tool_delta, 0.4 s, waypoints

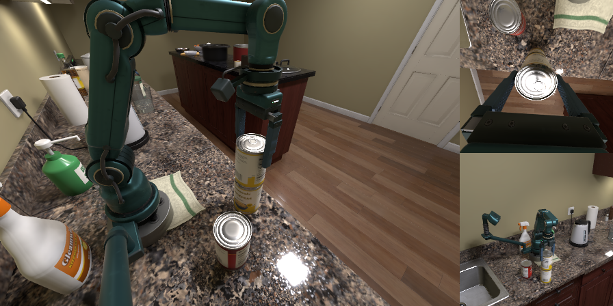R 51 225 298, 0 100 0, -57 0 82, 80. Camera 420, 0 61 79, 100 0 0

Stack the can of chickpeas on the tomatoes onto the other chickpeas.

R500500437500500500500
